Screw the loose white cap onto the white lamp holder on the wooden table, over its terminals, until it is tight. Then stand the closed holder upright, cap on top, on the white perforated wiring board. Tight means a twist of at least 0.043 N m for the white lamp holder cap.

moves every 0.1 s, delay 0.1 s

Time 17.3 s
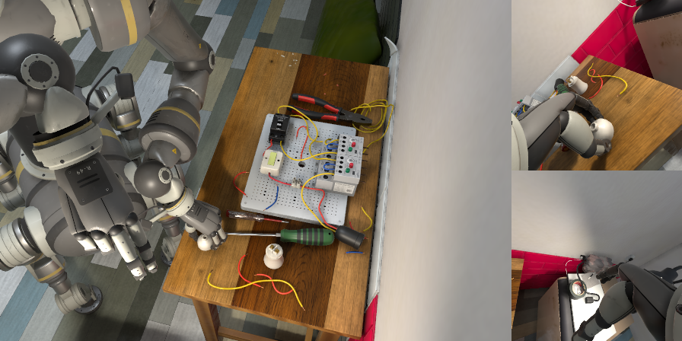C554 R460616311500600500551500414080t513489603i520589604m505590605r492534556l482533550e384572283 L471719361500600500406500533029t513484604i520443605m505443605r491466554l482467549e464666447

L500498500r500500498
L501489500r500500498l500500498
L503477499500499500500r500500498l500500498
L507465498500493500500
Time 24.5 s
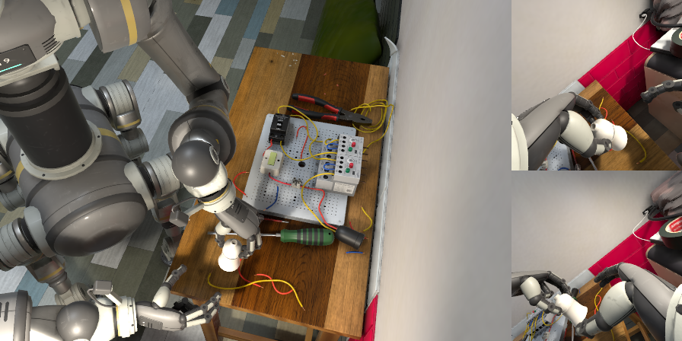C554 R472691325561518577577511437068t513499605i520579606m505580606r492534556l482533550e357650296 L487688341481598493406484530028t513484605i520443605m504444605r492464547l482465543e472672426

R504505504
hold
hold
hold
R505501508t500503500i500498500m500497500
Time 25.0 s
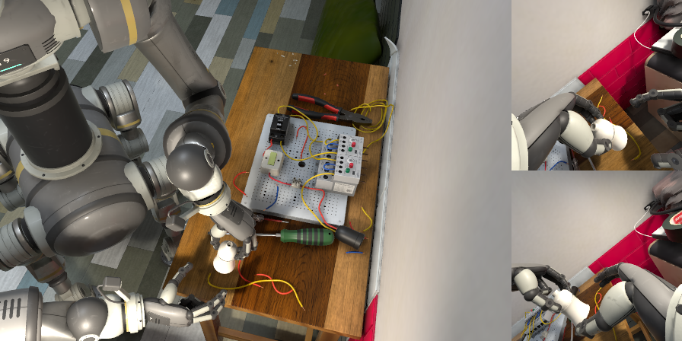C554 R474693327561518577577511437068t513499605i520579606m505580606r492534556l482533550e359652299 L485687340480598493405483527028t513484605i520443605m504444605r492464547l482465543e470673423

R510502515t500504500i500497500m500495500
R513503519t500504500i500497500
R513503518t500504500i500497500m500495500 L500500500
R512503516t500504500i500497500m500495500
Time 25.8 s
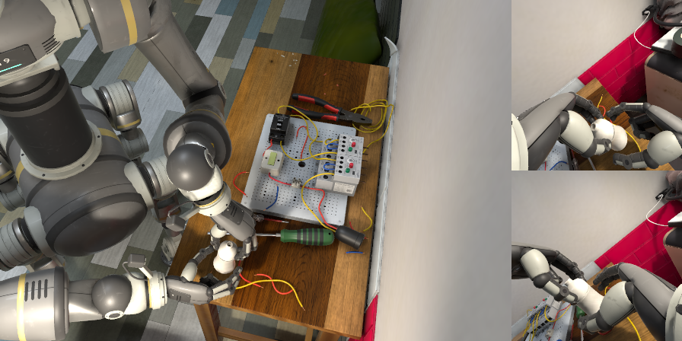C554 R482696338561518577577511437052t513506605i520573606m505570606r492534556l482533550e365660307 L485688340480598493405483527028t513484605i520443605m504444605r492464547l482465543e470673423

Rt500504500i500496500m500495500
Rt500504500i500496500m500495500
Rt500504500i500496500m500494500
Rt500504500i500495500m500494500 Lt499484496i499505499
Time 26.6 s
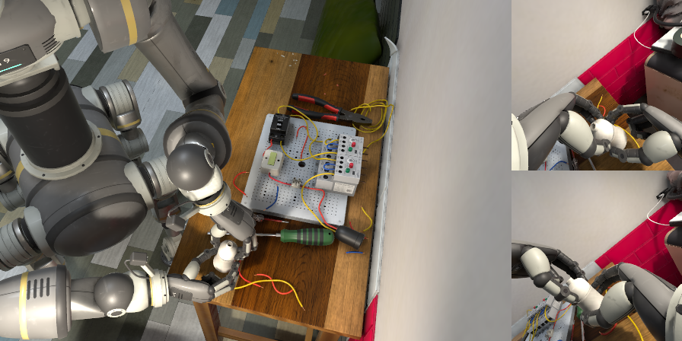C554 R482696338561518577577511437035t513515605i520563606m505562606r492534556l482533550e365660307 L485688340480598493405483527028t512484604i520443605m504443605r492464547l482465543e470673423

Rt500499500
Rt501512497i499493498m500493497r500500499
Rt502526493i498488497m500487496r500500497l500500498
Rt503534488i498484495m500484494
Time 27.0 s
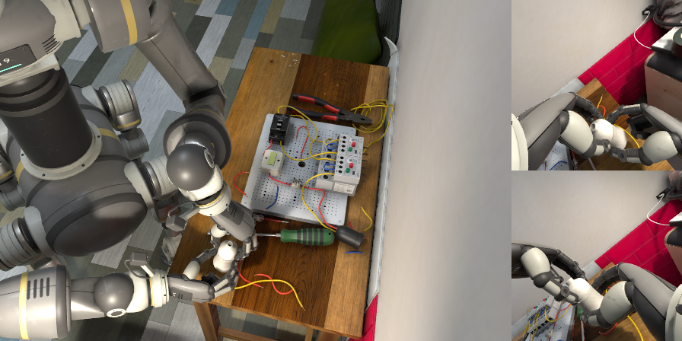C554 R482696338561518577577511437032t513515605i520559606m505561605r492534555l482533550e365660307 L485688340480598493405483527028t511484604i520443605m504443605r492464547l482465543e470673423

Ri498484495l501500498
Rt503533488i498483495m499484494r500500498l501501498 Lt502484497i499506499
Rt503532488r500500498
Rr500500498l500500498 L500500500499501500500t502483496m500510496
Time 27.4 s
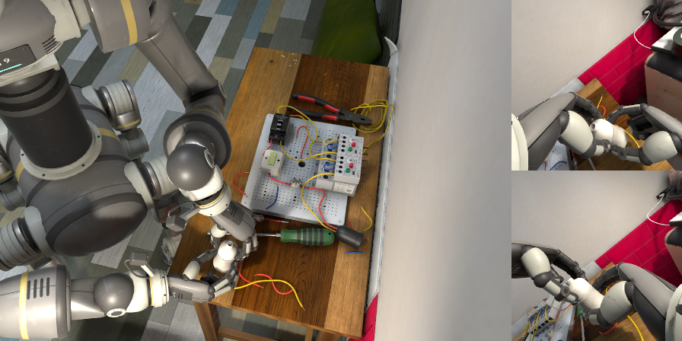C554 R482696339561518577577511437029t513518604i520559605m506560605r492533553l482533547e365660307 L485688340480598493405483527028t511484604i520443605m504443605r492464547l482465543e470673423

R501500500500499500500 L500500500498509499500e509495511
R501500500501497500500r500500498l500500498 L500500500496518498500
R502500500501495500500 L500500500494529498500i499507498
R501500500501493500500 L499500499493538498500t501487498i500505499m501508497
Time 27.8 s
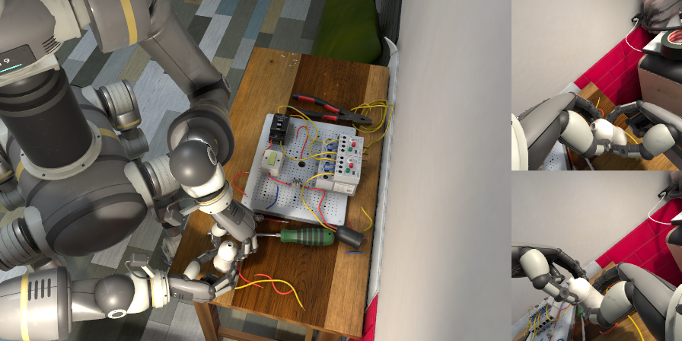C554 R483696339560517578578511438029t513518604i519559606m505560605r492533550l482534545e367659306 L486688340481598493410485540028t512484604i520443606m504443605r492464547l482465543e474671428

R501500500502493500500r500501498l500501498 L500500499492542497500
R501500499502493501500 L499500500491542497500e538463530
R501500500501492501500e522478485 L499500500491542498500t501485497
R502500499501492500500 L499500499491542498500t502483496i499506498m499509496
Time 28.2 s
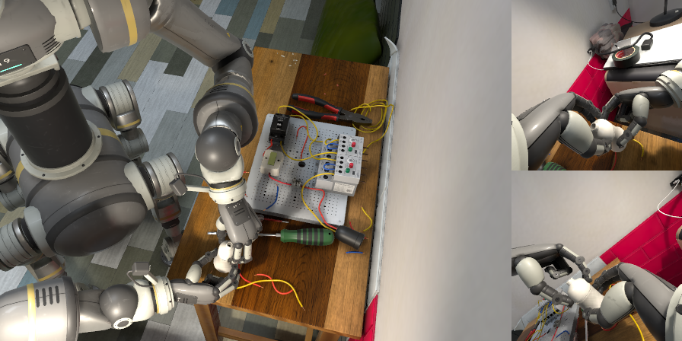C554 R483696339551516584584513447029t512518604i519559605m505560605r492534548l482535543e374651299 L485688340481598494448496586028t512484605i520444606m506443605r492464547l482465543e488658441

R502501499502493500500r499501499 L499500499491542498500t502481496m499510496
R501500499501493501500 L499500500491541497500
R501500499501493501500 L500499500491539497500t501484497i499505499m500509497e527471491
R501500500501494501500 L500499500492537498500t501483496i499506498
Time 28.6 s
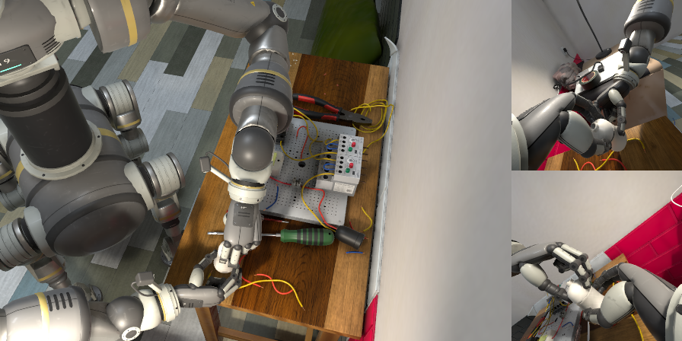C554 R483696338542514590589514457029t512518604i519559605m505560605r491535547l482535543e382643295 L485688340481598493509508599028t512484605i520444605m505444605r492464547l482465543e505640443

R501501500501494500500 L499500500492538498500t501482496
R501501500501493500500 L499500500492540497500m499510496
R501501500502493501500 L499500500492542497500
R501500500502493501500 L498499501491543498500
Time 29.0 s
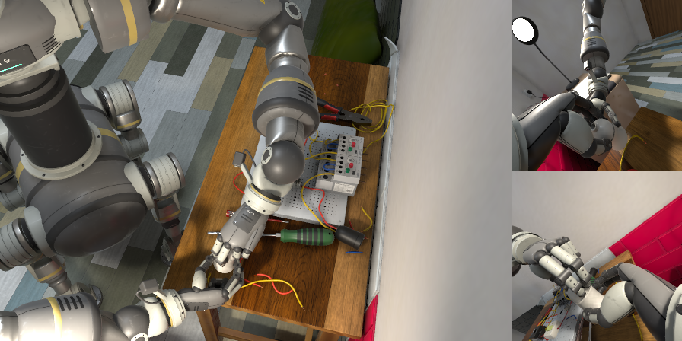C554 R483696338533513594593515466029t513518604i519559606m505560605r491535547l482535543e389639294 L485688340481598493561518577028t513484605i520443605m505443605r492464547l482465543e510638436

R501500500501492500500 L498499501491543498500
R501500500501492500500 L499499501492543497500
R502500500502493500500 L499500500492544496500
R502500500502493500500 L499500501492543496500
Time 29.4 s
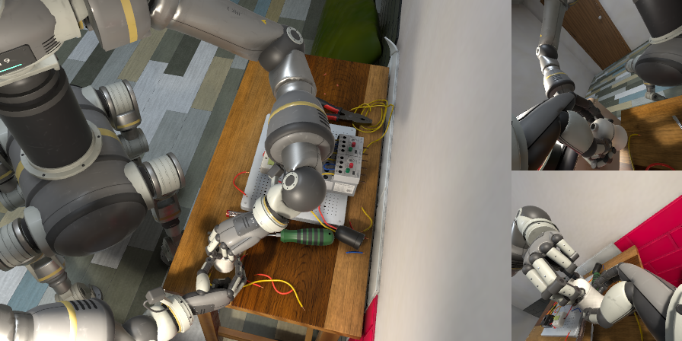C554 R483696338522510597596517477029t513518604i519559606m505560605r491535547l482535543e395636296 L484688340480598492595521523028t513484605i520443605m504444605r492464547l482465543e511643423

R501501500501493500500 L499500501492543497500
R501500500501493501500 L500500501492542497500
R501500500501494501500 L500500500494534497500e505493475
R501500500501496500500 L500500500496524498500t499482496
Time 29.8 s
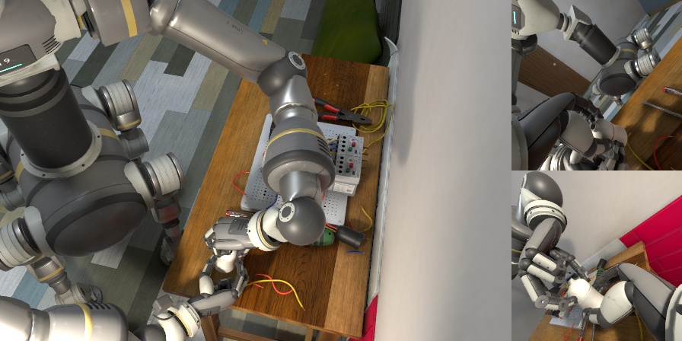C554 R483696338511508599598518487029t513518604i519559606m505560605r491535547l482535543e401635299 L484688341480598492590516459028t513483605i520443605m504444605r492464547l482465543e511645408

L500500501498513499500t498487497i499504499m501508497
R500501500500499500500
R500500500
hold
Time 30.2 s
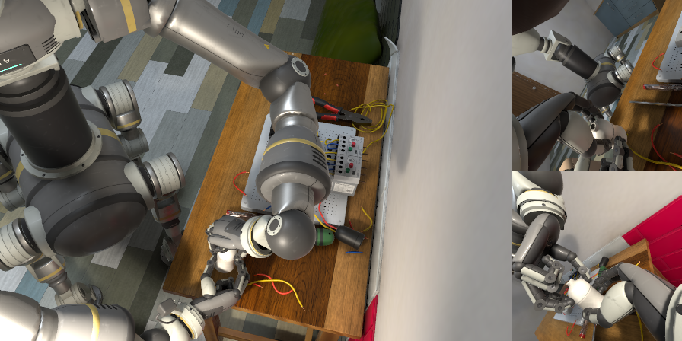C554 R483696338507507599598518492029t513518604i519559606m505560605r491535547l482535543e403636300 L484688341480598493578512439028t512484605i520443605m505443605r492464547l482465543e512643404

Lt500490498i499503499m500506498
Lt500497500i500501500m500502500
L500500500500499500500t500501500i500499500m499500500
Lm500499500
L500500500500499500500t500501500i500499500
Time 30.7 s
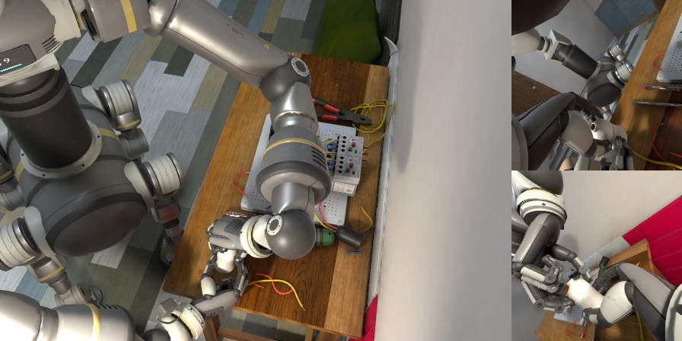C554 R483696338507507599598518492029t513518604i519559606m505560605r491535547l482535543e403635300 L484688341480598493579512439030t512485605i520443605m506443605r492464547l482465543e512643404

L500500500500499500500i500499500m500499500
Lt500503500i500497500m500497500
Lt500505500i500492500m500491500r500500501l500501502
Lt500506500i500491500m500490500r500501503l501502503
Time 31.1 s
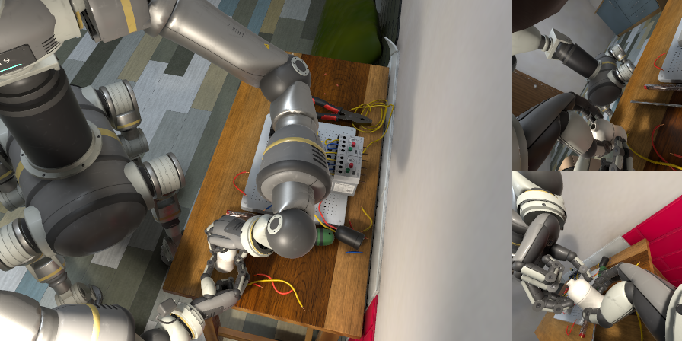C554 R483696338507507599598518492029t513518604i519559606m505560605r491535547l482535543e403635300 L484688341480598493579512440033t512486605i520441605m506441605r492464547l482465543e512643404

Lt500503500m500493500r500503504l501502505
Lt501500500r500501505l500501502
R500500500500501500500 L500500500501494500500l500500502
R500500500500503500500 L500500499503484501500r500499503l500500501e503497510
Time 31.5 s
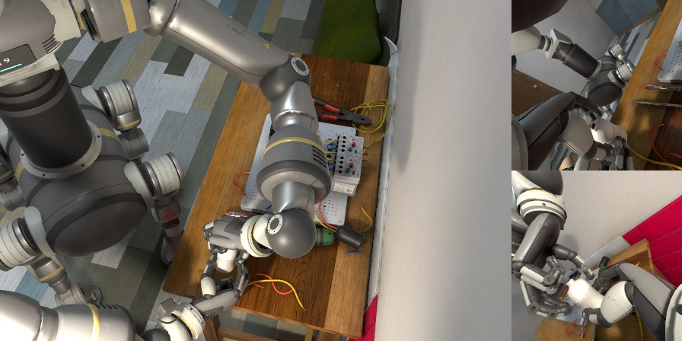C554 R483696338507507599598518492029t513518604i519559606m505560605r491535547l482535543e403635300 L484688341480598493579512440047t512491605i520432605m506432605r492467551l482467547e512643404

R499500500499505500500 L500500499506472502500r500500502
R499499500498507500500 L500500499508460503500r500500502l500500501
R498499500498508500500 L501500500509454504500l500500501
R498499500499508499500 L501499500509453504500r500500501l500500501
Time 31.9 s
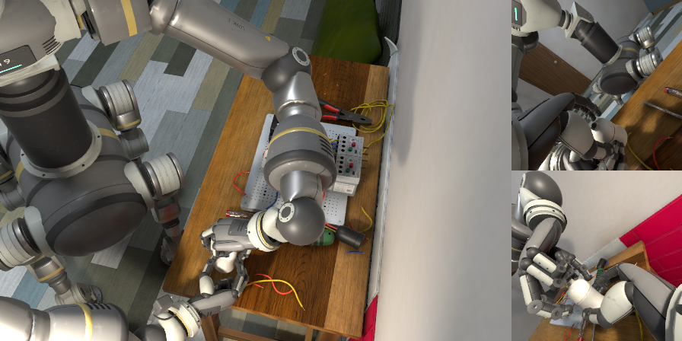C554 R483696338514509599597518485029t513518604i519559606m505560605r491535547l482535543e399635297 L484688341480598493596518477046t513490605i520432605m506432605r492466554l482467548e513643412

R498500500499508499500 L501500499509453503500l500500501
R499500501498508500500 L501500499509453503500l501500501
R499499501498508500500 L501500500509453504500e502480534
R498500500499508500500 L501500500509454504500
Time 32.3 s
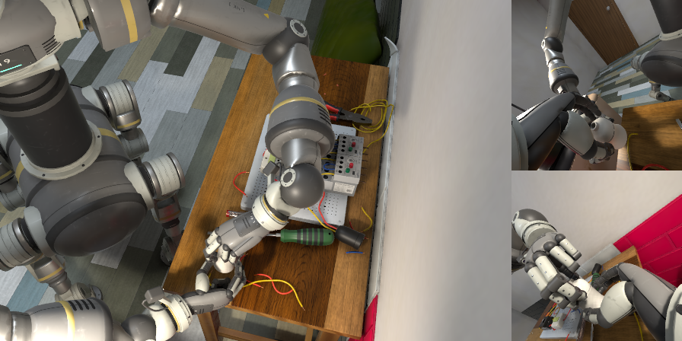C554 R483696338526511596595517472029t513518604i519559606m505560605r491535547l482535543e393637295 L485688340481598493586520548046t513490605i520432605m506432605r492466555l482467549e512639428

R498500500499508500500 L501500500508457503500
R499500500499507499500 L500500499507461503500e498489518
R499500501499506499500 L499500499507463503500e487509517
R499500501499506500500 L499500500507463503500e476526517
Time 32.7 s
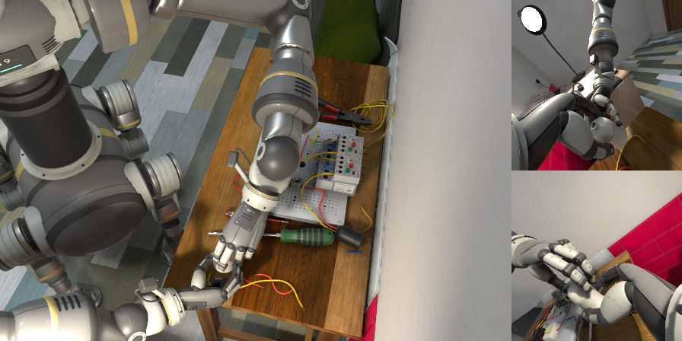C554 R483696338537513592591515461029t513518604i519559606m505560605r491535547l482535543e386641294 L485688340481598493538514591046t513490605i520432605m506432605r492466555l482467550e513631439

R499499501499507500500 L500501501508460503500
R498499501498508500500 L502500500509456503500e463542507
R498500501498508500500 L502500500509453503500
R499500500499508499500 L502501501510452503500
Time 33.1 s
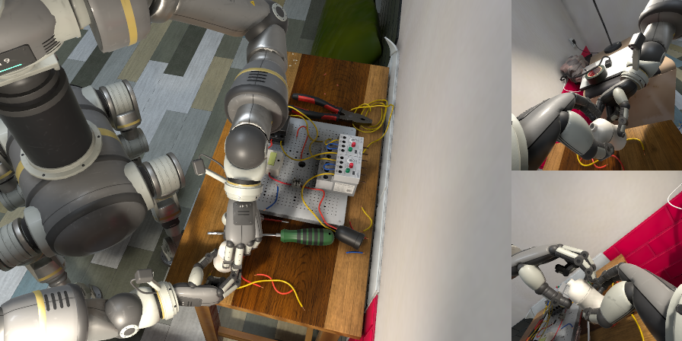C554 R483696339546515587586514452029t513518604i519559606m505560605r491535547l482535543e379646296 L485688340480598493480503598046t513490605i520432605m506432605r492466555l482467550e501644444

R499500501499508499500 L501501501510452503500
R499499501498508500500 L501500500510452503500
R498499501498507500500 L499500501509456503500
R499500500499506500500 L499500500508466503500
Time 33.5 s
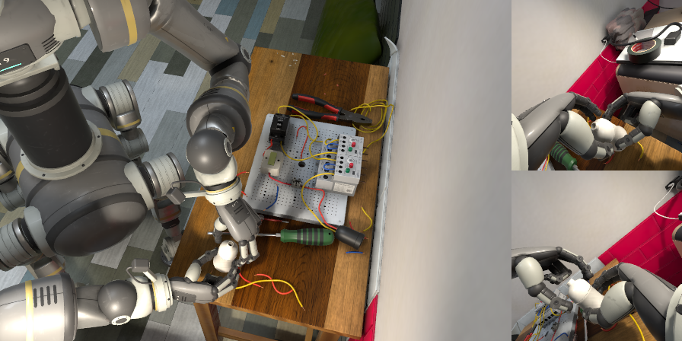C554 R483696339556517581580513442029t513518604i519559606m505560605r491535547l482535543e370655302 L486688341480598492421489560046t513490605i520432605m506432605r492466555l482467550e482664435

R500500500500504500500 L499501500506478502500e488513475
R500500500 L499500499503490501500
Rt502532487i499483494m499485495r500501500
hold
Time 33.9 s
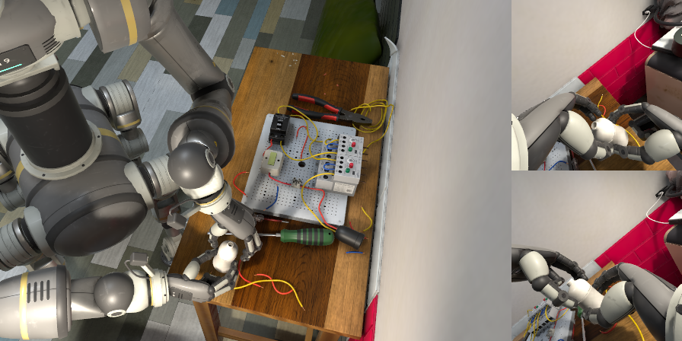C554 R482696339561517577576513437029t513518604i519559606m505560605r491535547l482535543e366660307 L486688341480598492405483527046t513490605i520432605m506432605r492466555l482467550e475671425

hold
L500500499501501500500t500497500i500503500m500503500
R500500500 L500500497502501501500t500495500i500505500m500505500
L500500497
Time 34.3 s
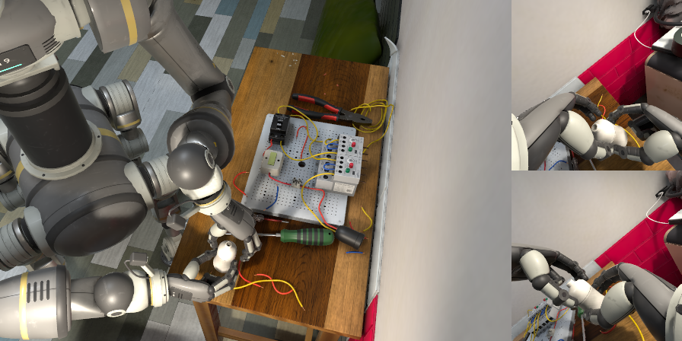C554 R482696339561517577576512437029t511518604i520558605m505560605r491536547l482535543e366660307 L485688341480598493405483527045t513490605i520432605m506432605r492466555l482467550e475671425

L500500498501500501500t500495500i500505500m500505500
Lt500501500i500505500m500505500
Rt505532488 Li500505500m500505500
Li500505500m500505500
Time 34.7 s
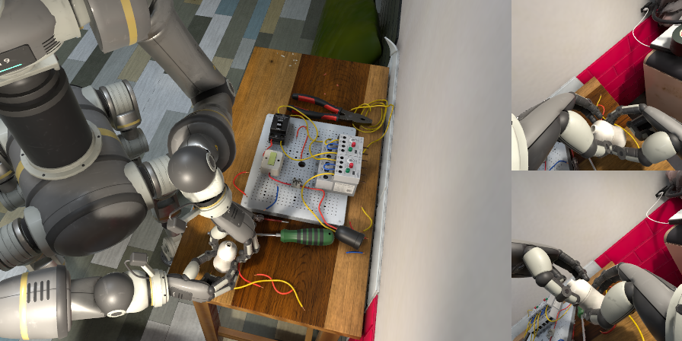C554 R482696339561517577576512437029t511518604i520559605m505561605r491536547l482535543e366660307 L485688340479598495406481527036t513487605i520439605m506438605r492466555l482467550e475671423

Li500505500m500505500
Li500505500m500505500
Li500505500m500503500
Li500505500m500499500
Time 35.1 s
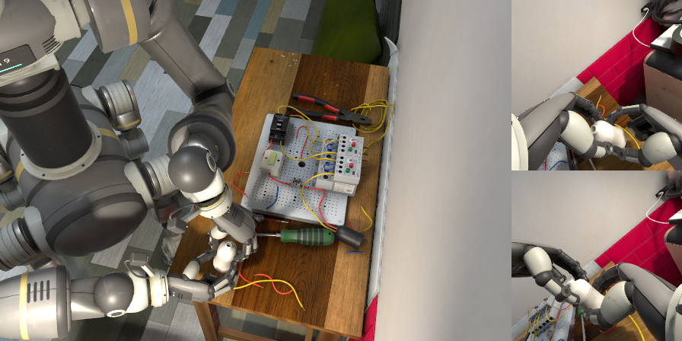C554 R482696339561517577577512437029t512518604i520558605m505560605r491536547l482535543e366660307 L485688340479598495406481527032t513488605i520444605m506443605r492466555l482467550e475671423

L500500500t500494499i499501499m500502499
Lt500491499i499502499m500504499r500500498l500500498
Lt500493499i499501499m500503499
L500500500500501500500i499503499m500504499r500500497l500500498
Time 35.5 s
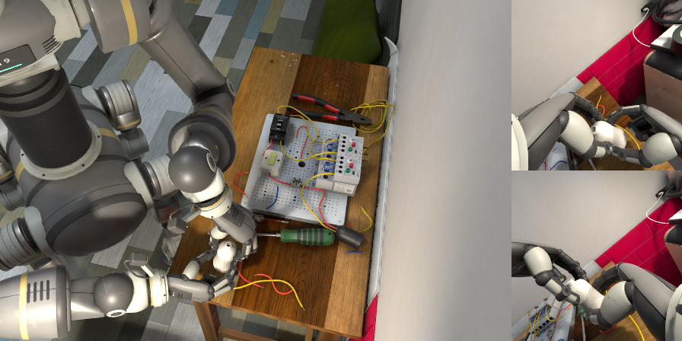C554 R482696339561517577577512437029t512518604i520558605m505560605r491536547l482535543e366660307 L486688340479598495406481527030t513487604i520445605m506444605r492466555l482467549e475671423

R501500500500499500500 L500499500498509500500l500499498
R501500500500497500500 L499499499496518499500r500500498
R501500501501495500500 L499500499493529498500
R501500500501493500500 L498500499491538498500
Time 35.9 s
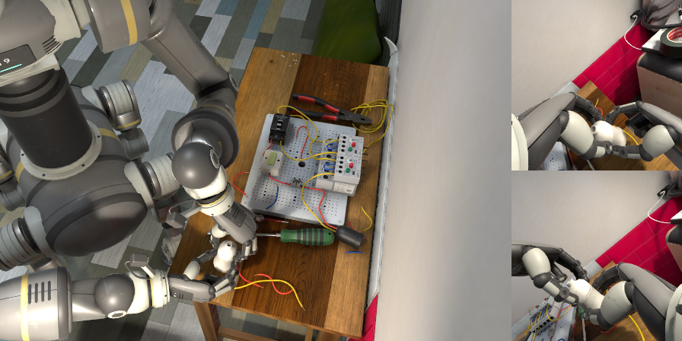C554 R482696339560517578578512438029t512518604i520558605m505560605r491536547l482535543e367658305 L485688340479598495410482540030t512487604i520445605m506444605r492466552l482466547e478669426

R502500500501493500500 L498499499491542498500
R501500499501493500500 L498500499491542498500t501493500i500503500r500499499
R501501499501492501500t506532488 L498500500490542499500
R501500499501492501500 L499499500490542499500t501492500l500500499
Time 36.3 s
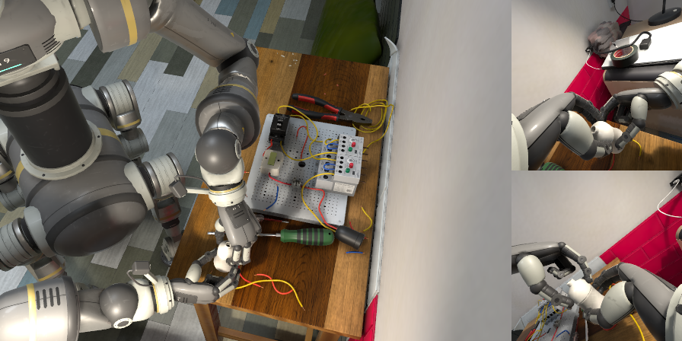C554 R482696339551516584584513447029t512518604i520558605m505560605r491536547l482535543e374650298 L484688339479598496449493586030t512487604i520446605m506444605r492466551l482466546e490657439

R501500499501493500500 L498500500490542498500t501492499i500503499m499504499r499500499
R501500500502493500500 L498500500490541498500t501493499
R502500500501493500500 L499499501491538499500t501492499
R502499500501494501500 L499499501492536499500
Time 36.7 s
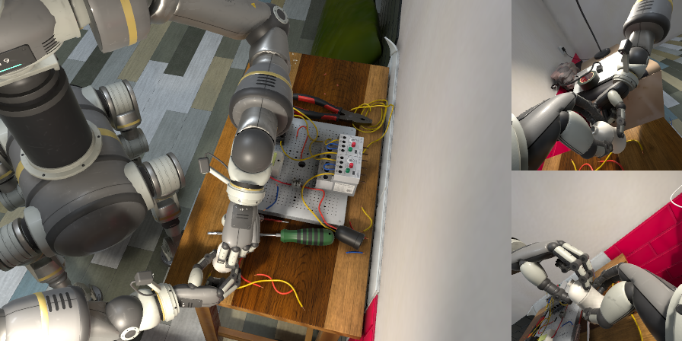C554 R482696339542514590589515457029t513518604i520558605m505560605r491536547l482535543e382643294 L484688339479598495510507599029t513487605i520446605m505445606r491465550l482466545e506640442

R501500500501494501500 L498500501491538498500t500493499
R501500500501493500500 L498500501491541498500i500502500m500503499
R502500500501492500500 L498500501491542498500
R502500500502492500500 L498500501490542498500i499503499
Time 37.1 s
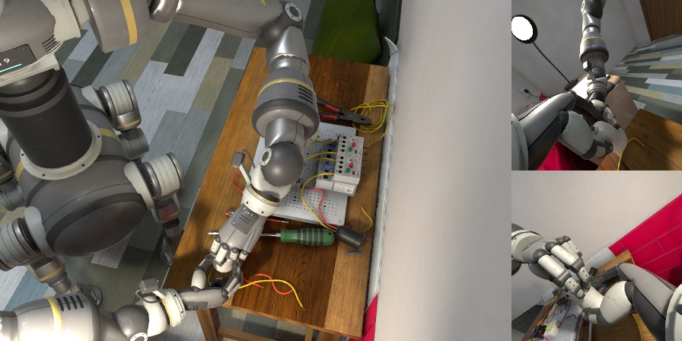C554 R483696339533513594593515466029t514518604i520559605m505560605r491536547l482535543e389638294 L484688340479598495562517577029t513487604i520446605m505445606r491465550l482466545e511638435

R501500500502493500500 L499500502490543498500t500492499
R501500500501493501500 L499501502491543498500
R502500500501493501500t502533488 L499501501491543498500t499492499
R502500500501493500500 L500500502491543498500
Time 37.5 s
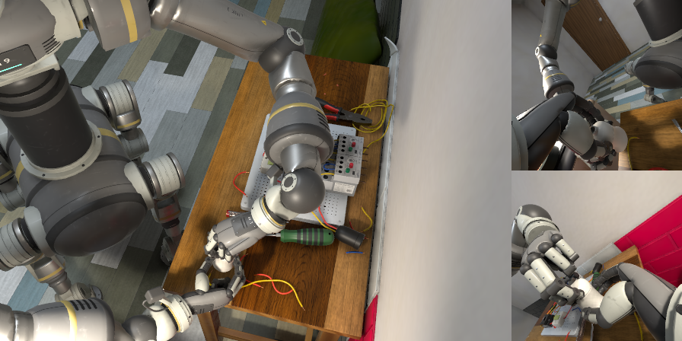C554 R483696339522511597596517477029t514518604i520559605m504559605r491536547l482535543e396635295 L483688341479598494595522522029t513487604i520446605m505445606r491465550l482466545e511643422

R501500500501493500500 L500501502491543497500
R501500500501493500500 L500501501491542497500
R501500500501494500500 L500500501493534498500e505494475
R501500500501495500500 L501500501495524498500e509487483
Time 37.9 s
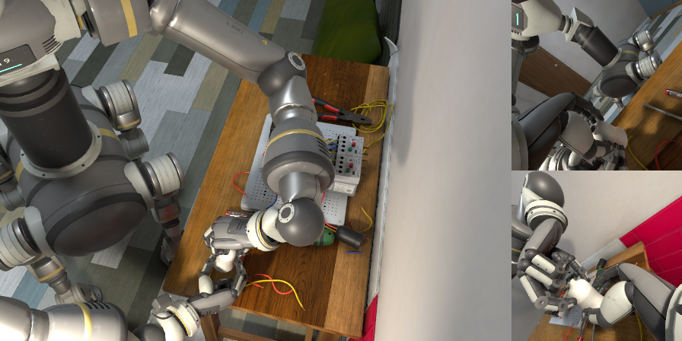C554 R483696339511509599598517487029t513517604i520558605m504559605r491536547l482535543e401634298 L483688341478597494589518459029t514487604i520445605m505445605r491465550l482466545e510645408

L501500501498513499500t496494500
hold
L499501500500501500500t495493499
Lm501503499
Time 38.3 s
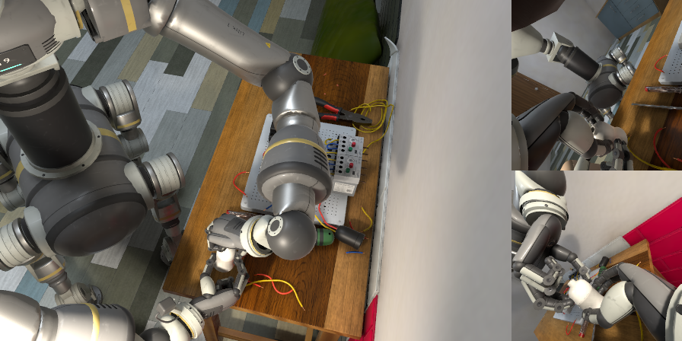C554 R483696339507508599598517492029t513517604i520558605m504559605r491536547l482535543e403635300 L484688342478597495578515439028t515486605i520446605m505445605r491465550l482466545e513642404

Li500502500
L500500500499503500500e503495498
R501500500500499500500 L500500500499506499500e505493495
R501500500500498500500 L500500500498509499500e505492493
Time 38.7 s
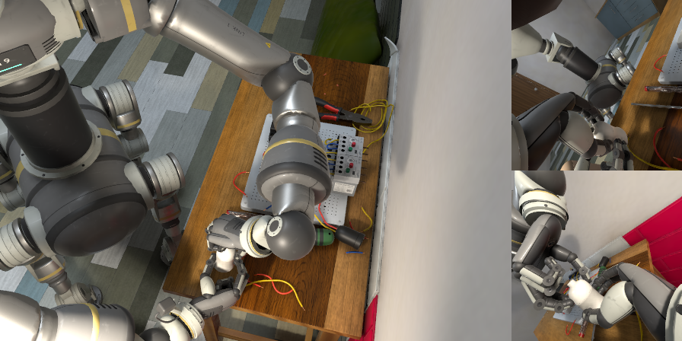C554 R483696339507508599598517491029t512517604i520558605m504559605r491536547l482535543e403635300 L484688342478597495577514438028t514486605i520446605m505445605r491465550l482466545e513641403

R500500501500498501500 L500500500497511500500
R500499501500498501500e500503503 L500500500498510500500
R500500501501498500500e499506503 L500500500499508499500e502495495
Re500504502 L500500500
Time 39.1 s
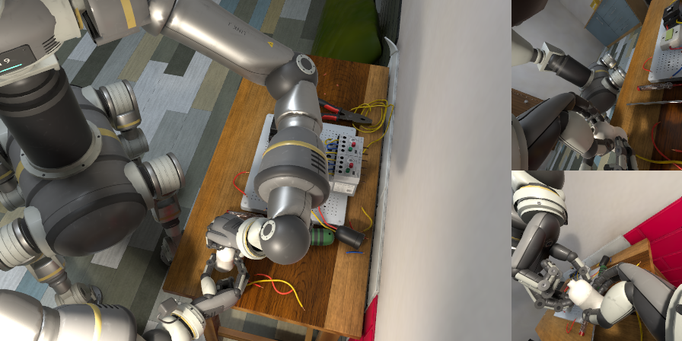C554 R483696339505509600598518494029t512517605i520557605m504559605r491536547l482535543e403635300 L484688342478597495568512427028t516486605i520446605m505445605r491465550l482466545e514639401

R501500500500499500500
Rt504534487i498485496
hold
Rt503526492i499489497m500490497 Lt493492499i500503499m500504498
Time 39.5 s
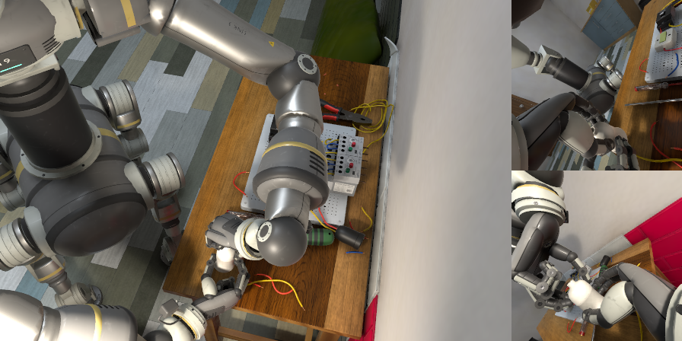C554 R483696338504508600598517494029t512517605i520557605m504559605r491536547l482535543e403636301 L484688342479598495566511425028t516486605i520446606m505445606r491465550l482466545e515638400

Rt501509498i500496499m500496499 Lt492487497i500506498m500507497r500499499l500499499
R500500501t500499500i500500499m500501500 Lt492486497r500499498
Ri500501500 Ll500499498
Rt500501500i500502500 Li499504499r500499498
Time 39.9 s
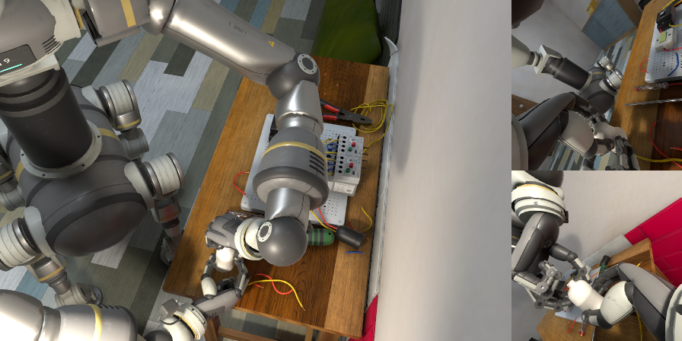C554 R483696338504508600598517494031t512514605i520557605m505559605r491536547l482535543e403636301 L484688342479598495566511425027t515485604i520447605m505445605r491465549l482465545e515638400

Rt500501499m500501500 Lm500508497
Rt500499499i500503500m500503500 Lt500487498
Rt501496499i500507500m500507500r500500501l500499502 Lt501491499i500501500m499507498
Rt501494500i500511501m500510500r500499503l500499503 Lt502491499
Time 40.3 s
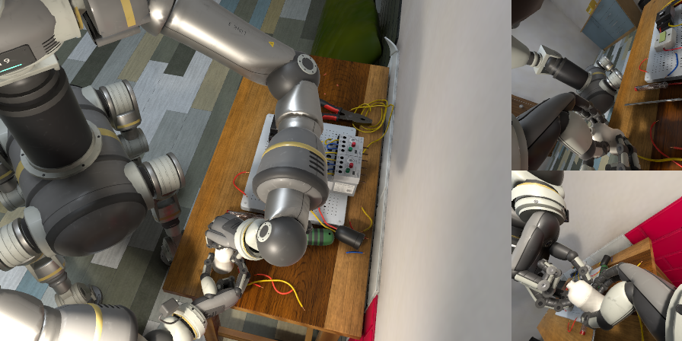C554 R483696339504508600598518495035t512512604i520560605m505561605r491536547l482535543e404636301 L484688342479598495565510425026t508485604i520449605m506444605r491464547l481465543e515638400

Rt501492500i500511501m500510500l501498503
Rt500496500i500507500m501506500r500498505l501499504 Lm500507497
Rt500499500i500502500m501502500r500500503l500500503
R500500498t500502500r500500503l500500503
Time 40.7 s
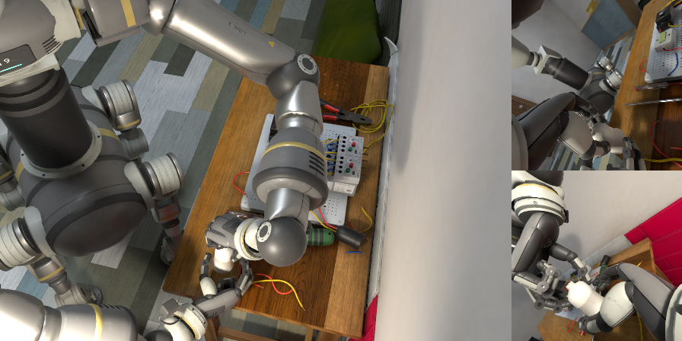C554 R483696339504508600598518495054t513505604i520571605m505572605r491534551l482533546e404636301 L484688342479598495565511425027t510485604i520448605m505444606r491464547l481465543e515638400

R499498487r500500502 Lt502490499i499502499
R499495476 L500500501
R499488468r500500502l500500501 L502501506
R499481469 L504501514500500499500
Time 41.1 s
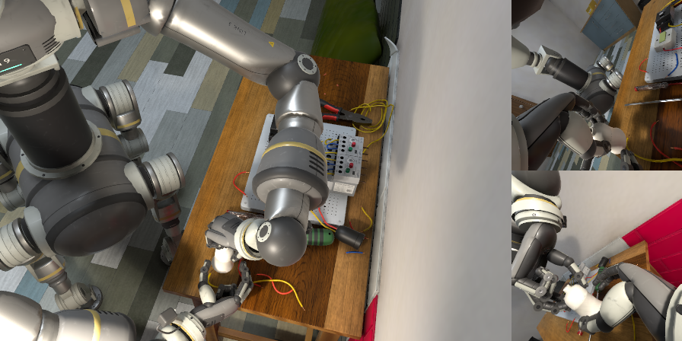C554 R483695333504508600598518495052t513507604i520571605m506572605r492534554l482533549e404635301 L484688342479598495565511425027t511485604i520448605m506444605r491464547l481465543e515638400

R499477476r500500501 L507501523500500498500
R499479486 L509502530500501497500
R500488494 L511503536500505496500
R500496498l501500500 L512503541500510495500t502490498
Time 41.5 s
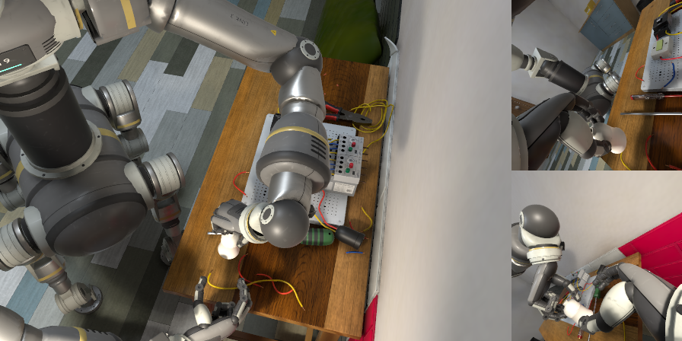C554 R483686323504508600598518495052t513507604i520571605m506572605r492534555l482533550e402629296 L487689351481598495565509425027t511485604i520448605m506444605r491464547l481465543e517635409

L513503545499517494500
L514503546498523493500
L513503545499524493500
L512503544500520494500
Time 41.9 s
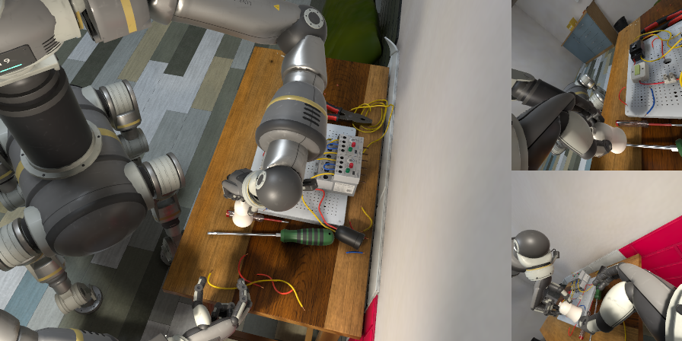C554 R483685322504508600598518495052t513507604i520571605m506572605r492534555l482533550e402628295 L493690370489599496546502411027t512485604i520447605m506444605r491464547l481465543e519628422

L512505542500512496500
L512510539500505497500
L510516531
L507521522
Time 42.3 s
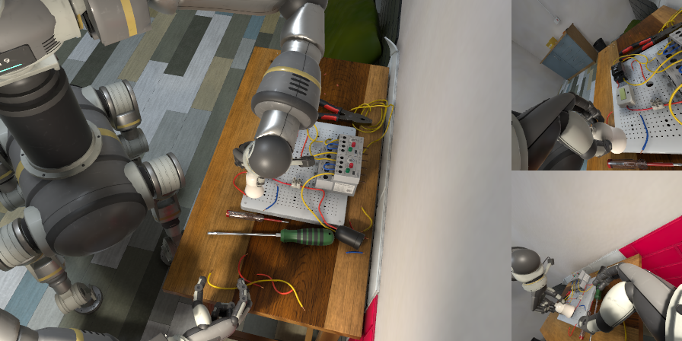C554 R483685322504508600598518495052t513507604i520571605m506572605r492534555l482533550e402628295 L499693388496600497527499404027t512485604i520447605m506444605r491464547l481465543e520618434

L504523513
L502521506
L500517502
L500512500
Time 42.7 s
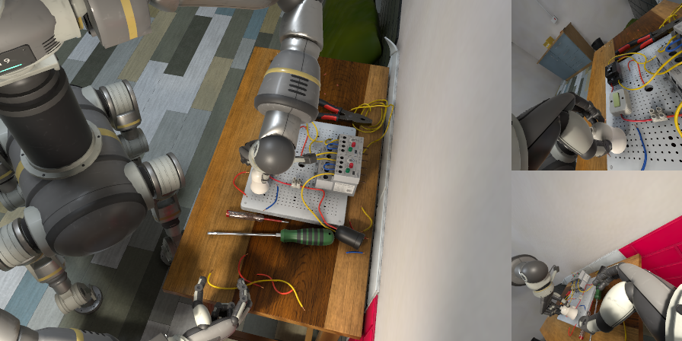C554 R483685323504508600598518495052t513507604i520571605m506572605r492534555l482533550e402628295 L501702395496600498527499404027t513485604i520447605m506444605r491464547l481465543e519619437

L500506500
hold
hold
hold
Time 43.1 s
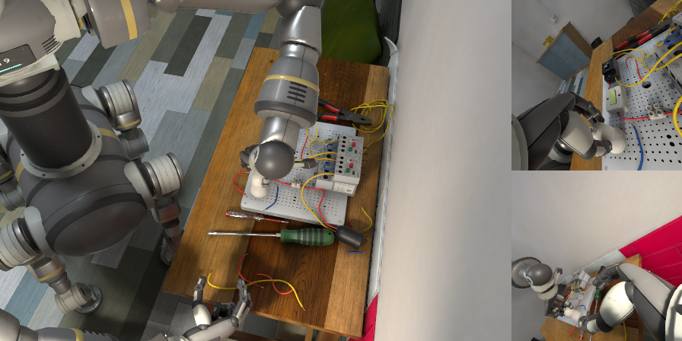C554 R483685322504508600598518495052t513507604i520571605m506572605r492534555l482533550e402628295 L501705395496600498527499404027t513486604i520448605m506445605r491464547l481465543e518621436

Lt500495500i500501500m500504499
Lt500499500i500499500m500500501
Lt500501500m500499500
Li500499500
Lt500501500i500499500m500499500
